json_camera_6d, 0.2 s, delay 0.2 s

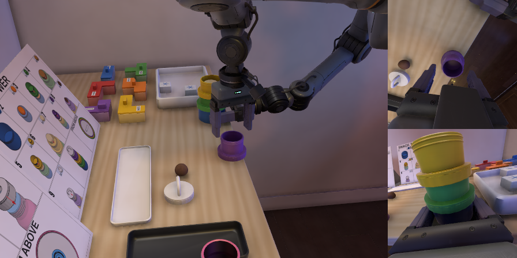R 50 -52 1155, -98 19 -10, -18 -49 85, 81. L 96 -4 952, 3 86 50, 93 -20 30, 78. Base. Camera 557, -3 -86 -50
{"right": {"position": [0.050, -0.052, 1.155], "rotation": [-0.118, -0.851, -0.512, -0.179, -0.489, 0.853], "gripper": 0.081}, "left": {"position": [0.096, -0.004, 0.952], "rotation": [-0.363, -0.461, 0.810, 0.932, -0.204, 0.301], "gripper": 0.078}, "base": [0.000, 0.000, 0.000]}

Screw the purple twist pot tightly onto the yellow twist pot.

{"right": {"position": [0.050, -0.052, 1.155], "rotation": [-0.118, -0.850, -0.513, -0.179, -0.490, 0.853], "gripper": 0.073}, "left": {"position": [0.097, 0.012, 0.963], "rotation": [-0.369, -0.460, 0.808, 0.929, -0.207, 0.307], "gripper": 0.076}, "base": [0.000, 0.000, 0.000]}
